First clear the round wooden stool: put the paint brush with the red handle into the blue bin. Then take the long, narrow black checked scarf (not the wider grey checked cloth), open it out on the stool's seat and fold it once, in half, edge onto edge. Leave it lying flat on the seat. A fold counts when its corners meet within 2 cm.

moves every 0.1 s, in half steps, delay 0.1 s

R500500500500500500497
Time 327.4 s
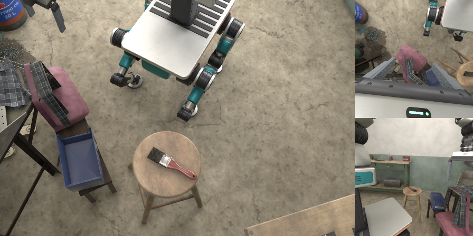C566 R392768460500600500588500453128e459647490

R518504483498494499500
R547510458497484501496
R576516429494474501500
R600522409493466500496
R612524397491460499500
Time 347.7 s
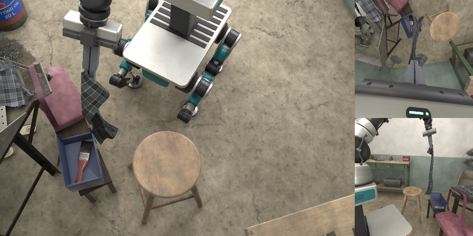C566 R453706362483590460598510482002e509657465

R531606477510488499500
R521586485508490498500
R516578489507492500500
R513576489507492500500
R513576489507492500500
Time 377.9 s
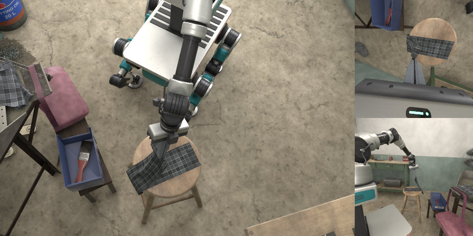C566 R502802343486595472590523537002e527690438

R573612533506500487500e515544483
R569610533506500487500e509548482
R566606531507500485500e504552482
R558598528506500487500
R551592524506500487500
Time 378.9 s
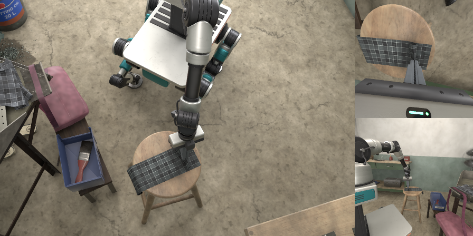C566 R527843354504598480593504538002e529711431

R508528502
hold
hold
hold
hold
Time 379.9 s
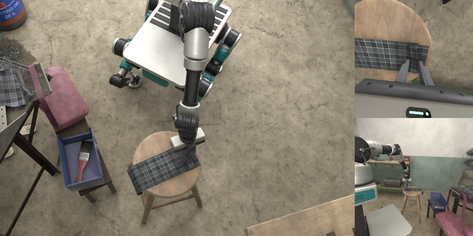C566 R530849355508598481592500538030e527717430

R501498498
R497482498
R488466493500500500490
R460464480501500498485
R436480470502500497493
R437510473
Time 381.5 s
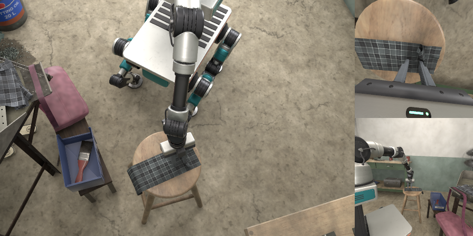C566 R521850350510598482592498538035e520722429

R530504516500500500524
R530504516
R532506517500500500523
R536506517
R540506522
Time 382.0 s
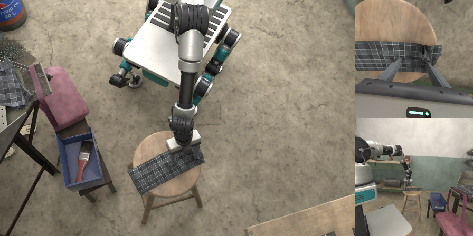C566 R527850353510598481592498538097e523719429

R546504524
R546504524
R533504518
hold
hold
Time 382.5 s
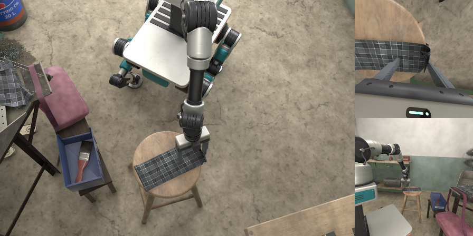C566 R535850357509598481592499538099e529716430

hold
hold
hold
hold
hold
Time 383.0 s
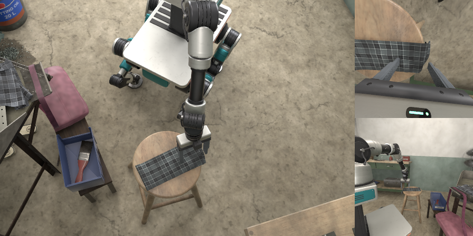C566 R536850357509598481592499538099e529716430

R501488503
R499470502500500500505
R489442503
R481422505500500500509
R469406509e490418520
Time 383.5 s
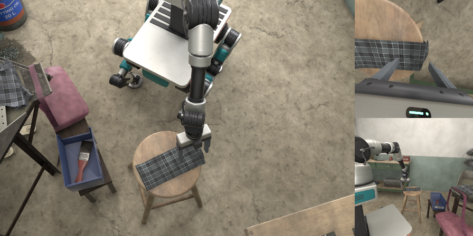C566 R536846357509598481592499538104e529712431

R461398514502500501509e487412525
R454392514e484410530
R453394516502500501506
R458404514
R467420512
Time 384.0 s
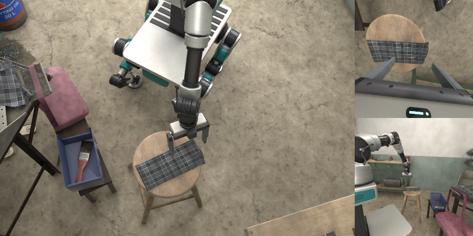C566 R527824360509598481592499538128e526693436

R477448507
R488474504
hold
hold
hold
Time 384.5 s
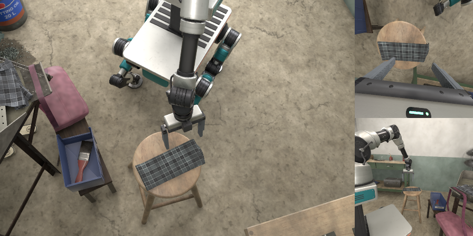C566 R523813362509598481592499538128e523685440

hold
hold
hold
hold
R488522485499500502484
R476544471499502502460
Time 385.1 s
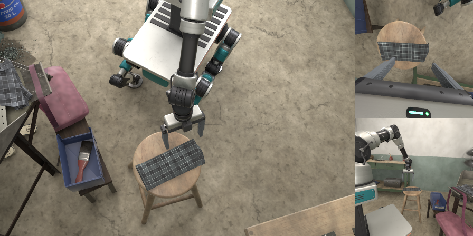C566 R523813362509598482592499538125e523685440

R459570456
R451582446500502500472
R445592441
R445594441497500501472
R445596441
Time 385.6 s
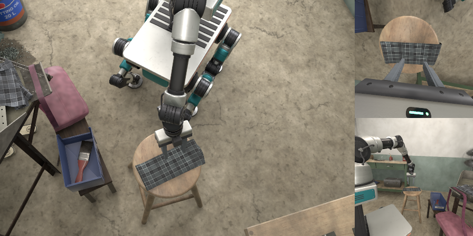C566 R514829351508598482593500537056e519701433

R449594445
R463586461
R479574478
R492552490
R498536496
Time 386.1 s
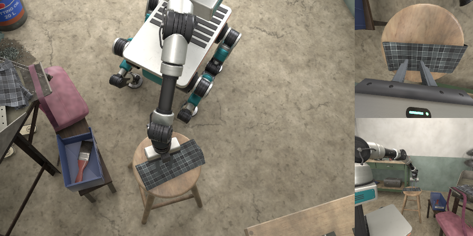C566 R505847343507598481593500538040e512728429

hold
R499508497
R489504495
R477504491
R463504487
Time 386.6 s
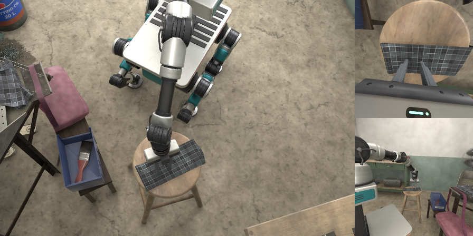C566 R504850342508598480593500538040e511733429

R456504485497500501500
R455504482
R460504485
R474504489
R486502496
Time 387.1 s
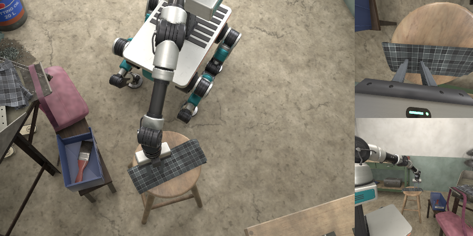C566 R496850338508598479593501538040e506742431

R494490499
R499474502502500501509
R509450508
R523434519502500501521
R545422537
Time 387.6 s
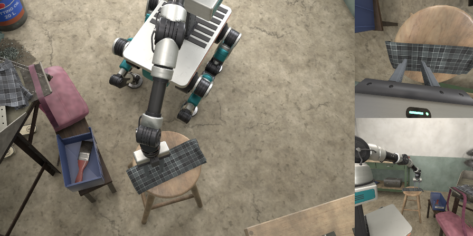C566 R496845339507598480593501538058e506738430

R565418554503500499523e550342507
R577414566
R578416571503500499523
R578416571
R578418569502500501516
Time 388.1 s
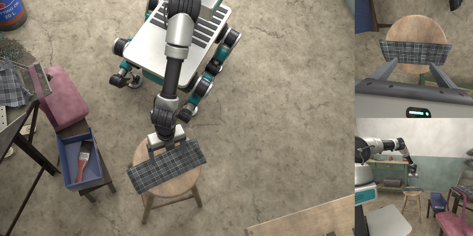C566 R510827350507598480593501537114e515706432

R570426562
R559438553
R537460535
hold
R506496506501500498500
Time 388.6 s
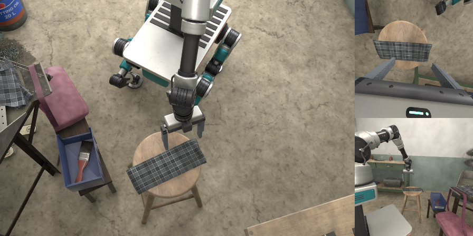C566 R523814361507598480593501537128e524685440

hold
hold
R500500500
hold
hold
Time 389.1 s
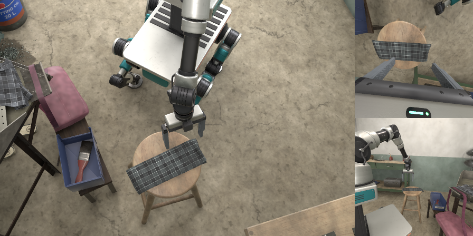C566 R523813362507598480593500537128e524685440

hold
hold
hold
hold
hold
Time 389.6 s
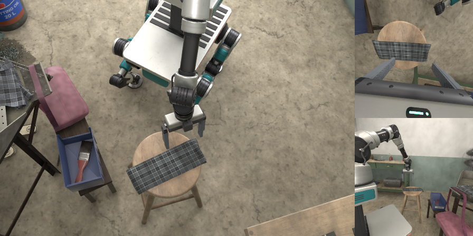C566 R523813362507598480593500537128e524685440

done
